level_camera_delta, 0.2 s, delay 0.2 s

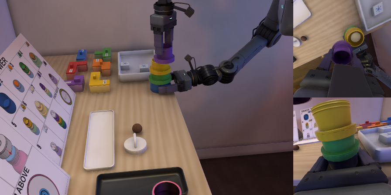R 34 537 1024, -98 9 -18, -18 0 98, 81. L 50 359 963, 0 100 0, 54 0 84, 57. Base. Camera 557, -2 50 86, 100 3 0

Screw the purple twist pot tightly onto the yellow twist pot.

R500500500500500500491 L489507550500483500497 B500500500
